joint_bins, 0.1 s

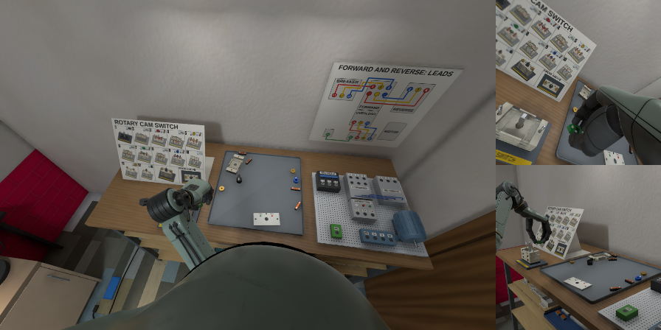R joints -52 2 129 -32 -106 40, 413 273 137, 0 -1 -100, 100 -8 0, 16, tips 20 39 148, 28 74 150, 5 73 150, -16 68 146. Torso joints 725. Base. Camera 103 16 833, 60 13 -79, 21 -98 0

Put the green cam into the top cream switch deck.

124 131 125 128 128 127 2 128 128 128 128 128 128 128 128 128 128 128 128 128 128 128 128
